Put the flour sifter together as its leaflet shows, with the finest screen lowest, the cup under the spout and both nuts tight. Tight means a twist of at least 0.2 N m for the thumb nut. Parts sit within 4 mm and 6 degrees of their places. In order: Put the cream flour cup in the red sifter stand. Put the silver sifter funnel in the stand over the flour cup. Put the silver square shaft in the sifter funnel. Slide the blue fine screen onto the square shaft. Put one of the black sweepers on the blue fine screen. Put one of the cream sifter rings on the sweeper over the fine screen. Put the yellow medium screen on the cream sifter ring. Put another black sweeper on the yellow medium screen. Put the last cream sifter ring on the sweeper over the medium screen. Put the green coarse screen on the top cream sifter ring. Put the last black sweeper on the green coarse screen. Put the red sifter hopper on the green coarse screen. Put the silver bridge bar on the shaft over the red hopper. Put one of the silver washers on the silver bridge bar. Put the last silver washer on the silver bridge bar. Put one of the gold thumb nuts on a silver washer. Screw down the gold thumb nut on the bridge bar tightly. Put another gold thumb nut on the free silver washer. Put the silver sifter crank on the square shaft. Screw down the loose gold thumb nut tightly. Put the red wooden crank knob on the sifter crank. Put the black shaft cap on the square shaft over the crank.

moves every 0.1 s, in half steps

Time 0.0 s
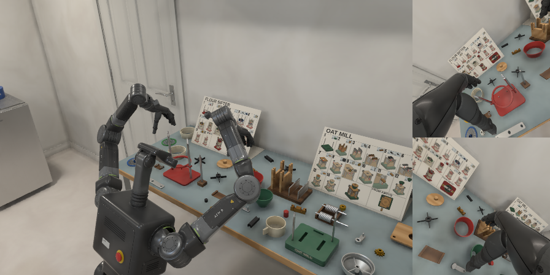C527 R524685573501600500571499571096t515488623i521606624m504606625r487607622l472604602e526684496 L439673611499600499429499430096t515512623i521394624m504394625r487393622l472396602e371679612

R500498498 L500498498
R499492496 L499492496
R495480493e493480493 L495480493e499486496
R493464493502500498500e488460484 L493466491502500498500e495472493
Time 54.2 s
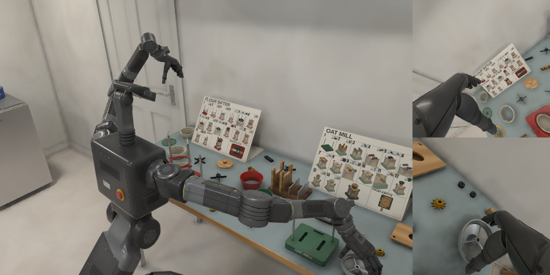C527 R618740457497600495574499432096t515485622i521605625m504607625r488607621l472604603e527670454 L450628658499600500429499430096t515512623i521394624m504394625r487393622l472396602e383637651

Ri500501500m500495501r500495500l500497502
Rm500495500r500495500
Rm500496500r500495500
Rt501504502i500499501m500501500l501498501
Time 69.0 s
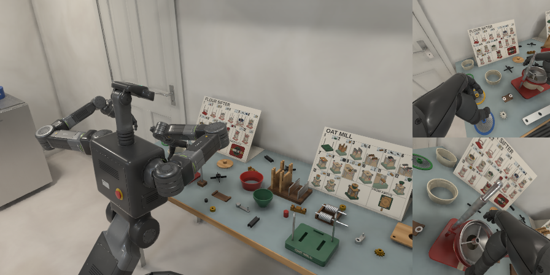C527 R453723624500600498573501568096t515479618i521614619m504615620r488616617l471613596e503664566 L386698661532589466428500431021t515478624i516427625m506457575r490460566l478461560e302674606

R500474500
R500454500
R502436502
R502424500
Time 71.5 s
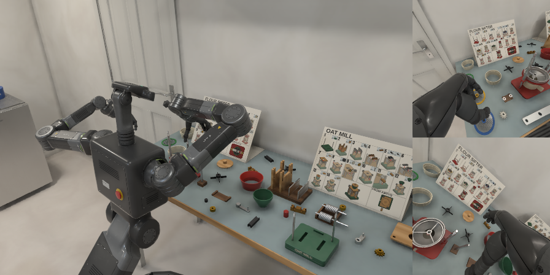C527 R477682603500600500567500574096t515479618i520614620m504605621r488611618l472612597e521632532 L386698661532588466428500431021t515478624i516427625m506457575r490460566l478461560e302675606

Rt500508505i495492504m501437469r501433479l505443504
Rt500508504i496493503m502451456r502437453l507430476
Rm502476465r502465451l505450455
Rr501490469
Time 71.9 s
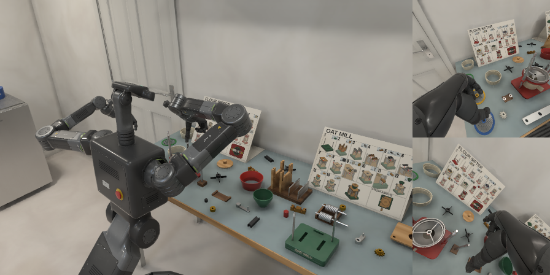C527 R477682603500600500567500574073t515487623i515606623m506545578r490540572l478539571e521632532 L386698661532588466428500431021t515478624i516427625m506457575r490460566l478461560e302675606

Rm500498494r501499490l501498483
Rl501500498
R502502498t500505501i500494502r500500499l501500497
R505506497t500511501i500489502m500500499
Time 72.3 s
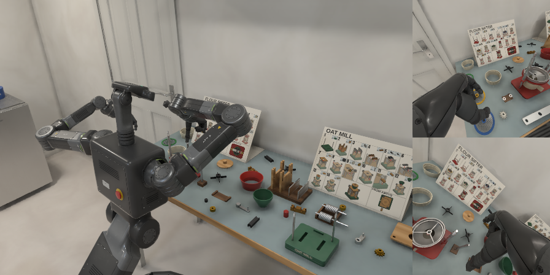C527 R477682603500600500567500574068t515491624i515603625m506544575r490540567l479539562e521632532 L386698661532588466428500431021t515478624i516427625m506457575r490460566l478461560e302675606

R507514497t500511501i500489502
R507520497t500513500i500488500
R507526495500498498500t500512500i500490500
R509530495t500512500i500490500
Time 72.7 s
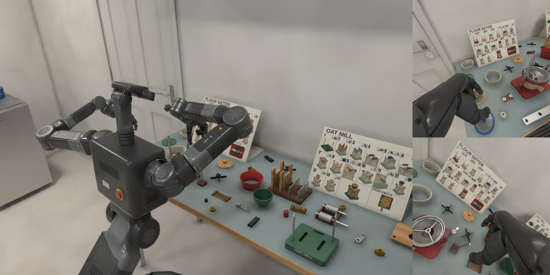C527 R478687603501600500566499575044t515506624i515588626m506544574r490540566l479539560e522634532 L386698661532588466428500431021t515478624i516427625m506457575r490460566l478461560e302675606

R509534493t500514500i500489500
R507534493t500512500i500489500
R507534493t500510500i500489500
R507534495502500500500t500509500i500488500e504510501
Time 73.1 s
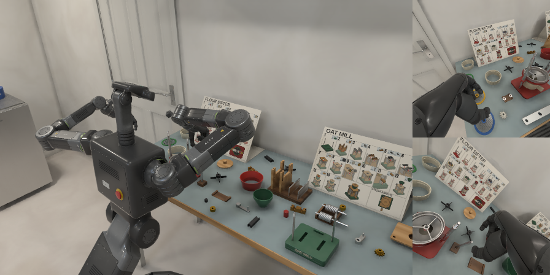C527 R480694602501600500566499575024t515520624i515575626m506544574r490540566l479539560e524637532 L386698661532589466428500431021t515478624i516427625m506457575r490460566l478461560e302675606

R507532495t500508500i500494500
R507524495t500502500i500493500
R505518495t500503500
R505512497t500502499i500494499r500500499
